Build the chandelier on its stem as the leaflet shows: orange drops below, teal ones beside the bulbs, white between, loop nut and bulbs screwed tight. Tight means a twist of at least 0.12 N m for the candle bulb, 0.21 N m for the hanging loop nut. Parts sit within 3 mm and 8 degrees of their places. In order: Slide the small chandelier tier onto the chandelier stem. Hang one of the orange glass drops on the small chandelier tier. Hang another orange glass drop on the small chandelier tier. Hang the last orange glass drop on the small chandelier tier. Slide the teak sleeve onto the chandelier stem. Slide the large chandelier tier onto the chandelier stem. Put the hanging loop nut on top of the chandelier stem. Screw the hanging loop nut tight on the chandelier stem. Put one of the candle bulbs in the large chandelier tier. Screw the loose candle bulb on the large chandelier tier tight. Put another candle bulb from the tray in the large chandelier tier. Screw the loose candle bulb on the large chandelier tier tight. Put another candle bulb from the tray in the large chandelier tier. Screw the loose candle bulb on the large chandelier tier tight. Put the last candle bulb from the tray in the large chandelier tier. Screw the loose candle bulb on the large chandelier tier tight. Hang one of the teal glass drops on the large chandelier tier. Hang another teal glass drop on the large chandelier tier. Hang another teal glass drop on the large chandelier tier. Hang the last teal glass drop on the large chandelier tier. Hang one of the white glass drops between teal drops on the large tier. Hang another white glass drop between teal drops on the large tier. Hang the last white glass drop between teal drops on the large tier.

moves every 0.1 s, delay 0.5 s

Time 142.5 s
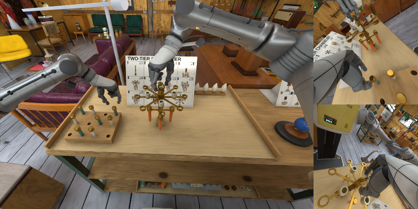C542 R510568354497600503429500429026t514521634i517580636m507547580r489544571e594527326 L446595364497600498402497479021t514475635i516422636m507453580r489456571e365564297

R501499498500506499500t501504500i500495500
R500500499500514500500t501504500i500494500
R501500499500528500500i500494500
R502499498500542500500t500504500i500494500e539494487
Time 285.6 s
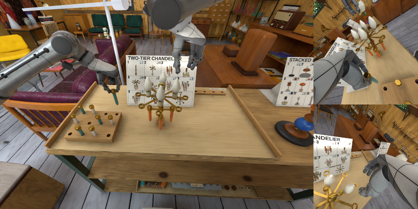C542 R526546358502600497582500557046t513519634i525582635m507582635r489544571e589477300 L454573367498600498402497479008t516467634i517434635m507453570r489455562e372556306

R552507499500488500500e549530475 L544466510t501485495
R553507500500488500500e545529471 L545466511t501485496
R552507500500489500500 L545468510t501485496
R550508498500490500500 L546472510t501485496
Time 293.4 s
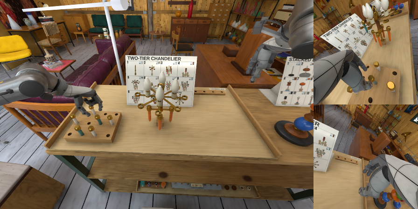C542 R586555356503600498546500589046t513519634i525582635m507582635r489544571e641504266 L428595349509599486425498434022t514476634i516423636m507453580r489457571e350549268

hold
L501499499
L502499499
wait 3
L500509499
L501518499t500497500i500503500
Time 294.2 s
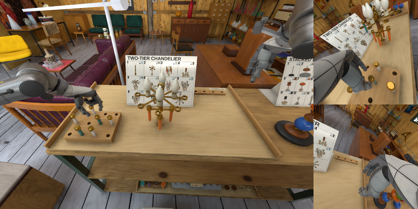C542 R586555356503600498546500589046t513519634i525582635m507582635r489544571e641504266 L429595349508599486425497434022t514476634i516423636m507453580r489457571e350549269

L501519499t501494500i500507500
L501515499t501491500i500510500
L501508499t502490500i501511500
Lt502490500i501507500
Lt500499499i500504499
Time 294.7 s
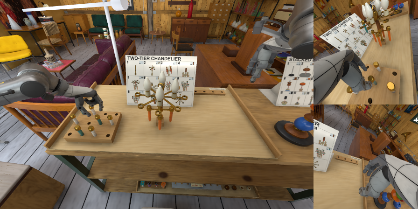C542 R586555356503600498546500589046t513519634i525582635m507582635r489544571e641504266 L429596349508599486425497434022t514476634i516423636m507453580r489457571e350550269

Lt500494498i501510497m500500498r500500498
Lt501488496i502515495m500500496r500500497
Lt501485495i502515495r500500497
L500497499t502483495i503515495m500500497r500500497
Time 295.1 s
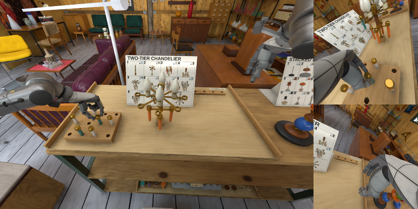C542 R586555356503600498546500589046t513519634i525582635m507582635r489544571e641504266 L429603349509599486425497434009t516468635i517432636m507453580r489457571e350553269

L500484499t502483495m500500497r500500497
L501468499t501484496m500500497r500500497
L504456499t502484496m500500497r500500497
L507451499t501485496m500500497r500499497
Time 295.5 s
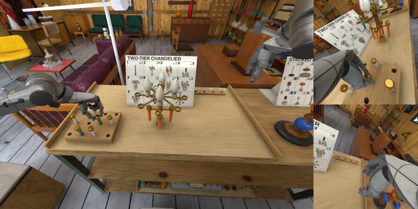C542 R586555356503600498546500589046t513519634i525582635m507582635r489544571e641504266 L429603349509599486425497434008t515468634i517434636m507453577r489457569e350553269

L514451501t502485496m500500497r500499497
L522454503t502484496m500500497
L531459505t502484496m500500497r500499498
L537464506
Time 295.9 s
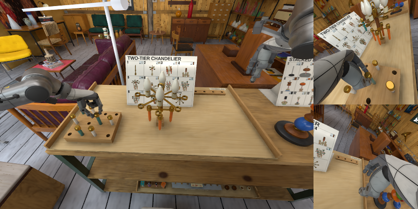C542 R586555356503600498546500589046t513519634i525582635m507582635r489544571e641504266 L430597349509599487425497434008t516467634i518434636m507453574r489457566e351550269

L541467507t502484495m500499498r500499499
L542468507
L543468507
L542468507
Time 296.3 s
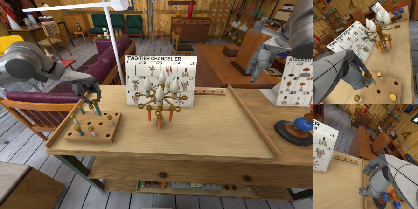C542 R586555356503600498546500589046t513519634i525582635m507582635r489544571e641504266 L437574350508599487425497433008t516467635i518434636m507453570r489456562e354545279

L541467507
L541469507
L539480507
L535494506
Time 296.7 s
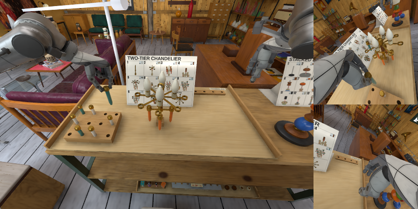C542 R586555356503600498546500589046t513519634i525582635m507582635r489544571e641504266 L452562353508599486425497434008t516467634i518434636m507452568r489454561e361546293

L522508503
L508515500
L500511498
L499504498
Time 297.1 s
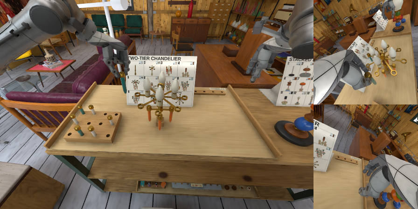C542 R586555356503600498546500589046t513519634i525582635m507582635r489544571e641504265 L470549357508599486425497434008t516467634i518434636m507452568r489454561e375541310

hold
hold
hold
L499499499
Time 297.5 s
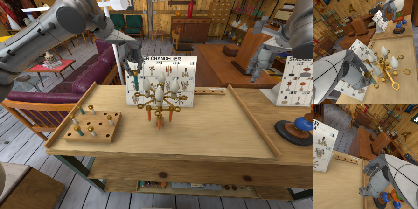C542 R585555356503600498546500589046t513519634i525582635m507582635r489544571e641504265 L480550359508599486425497434008t516467634i518434636m507452568r489454561e382542317

hold
hold
L499499499
hold
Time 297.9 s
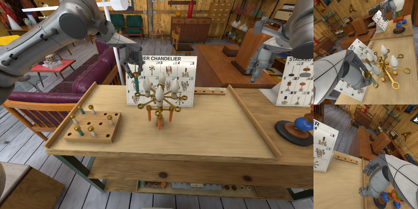C542 R586555356503600498546500589046t513519634i525582635m507582635r489544571e641504265 L480552359508599486425497434008t516467634i518434636m507452568r489454561e382543317

hold
hold
hold
L499499499
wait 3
L498503499
L497509499t504484495i501515495r499499499
L497519499t504484495e496509497
L499527500t505484495
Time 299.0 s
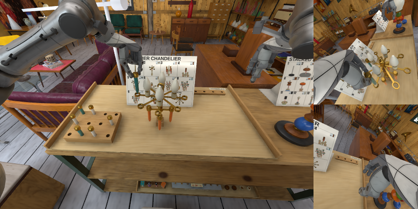C542 R586555356503600498546500589046t513519634i525582635m507582635r489544571e641504265 L480551359508599486425497434008t516467634i518434636m507452568r489454561e382543317

L499532500t504484495
L499535500t504484495
L499530500t504484495
L500522499t504484495
L500511499t504485495
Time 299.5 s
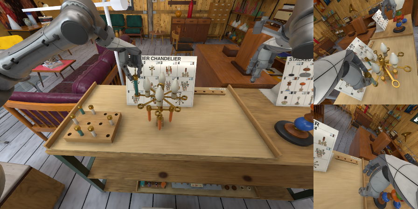C542 R585555356503600498546500589046t513519634i525582635m507582635r489544571e641504265 L479558359508599486425497434008t516467634i517434636m507452567r488453560e380547315

Lt504485496
Lt504484496
Lt504484496
L499499499t504484495
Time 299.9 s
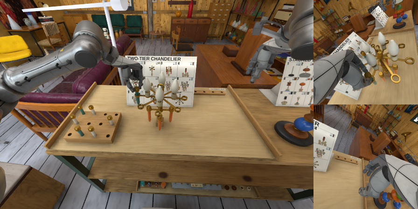C542 R586555356503600498546500589046t513519634i525582635m507582635r489544571e641504265 L479572360508599486425497434008t516467634i517434636m507452567r488453560e379555314

Lt504484495
Lt504484495
Lt504485496
Lt504485496
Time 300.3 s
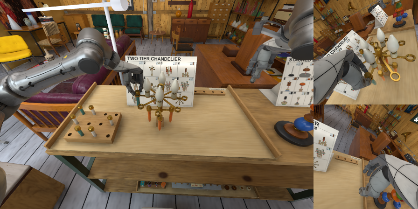C542 R586555356503600498546500589046t513519634i525582635m507582635r489544571e641504265 L479574360508599486425497434008t516467634i517434636m507452567r488453560e378556314

Lt502492498i501508498
L500500499t500499500i500500501
L500501499t500501500i500499500
hold
Lt500501500i500500499
L499499499i500499500
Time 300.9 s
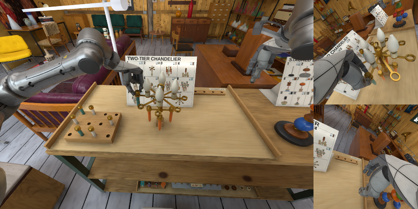C542 R586555356503600498546500589046t513519634i525582635m507582635r489544571e641504265 L479574360508599486425497434008t516467634i517434636m507452567r488453560e378556314

L499490499501501500500t499504499i499495499m500500501r500500501
L499473498501503501500t499508499i500491499m500500502r500502505
L495464496502508501500t499507500m500501507r501501505
L489467493503514502500t499503500i500496500r501501506
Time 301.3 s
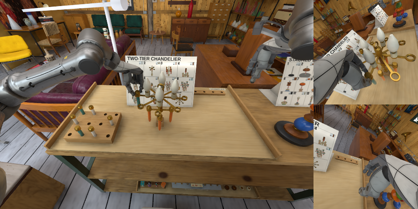C542 R586555356503600498546500589046t513519634i525582635m507582635r489544571e641504265 L479574360508599486425497434011t515469635i516432636m507452567r488453560e378556314

L479481489504518502500m500500507r500501506
L468499484505519501500t500499500m500500506
L460513481505518501500m500500502r500501504
L455521480504518501500m500500502
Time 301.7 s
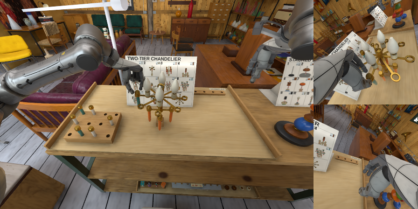C542 R586555356503600498546500589046t513519634i525582635m507582635r489544571e641504265 L479567359507599487423497436020t514475634i516425635m507452569r488455563e379551314

L453525480504518501500m499500502
L452528481504518501500
L453529481504518501500m500500501
L453528481504518502500
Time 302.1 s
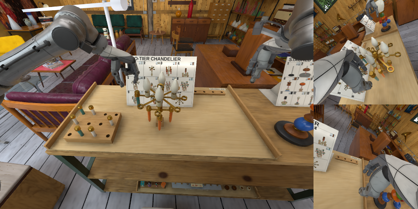C542 R585555356503600498546500589046t513519634i525582635m507582635r489544571e641504265 L471561355503600492411499455022t514476634i516423635m507453577r489456569e373549309

L453527480504518502500
L453527479504518502500
L454527478504518502500
L455527478503517501500e490490467
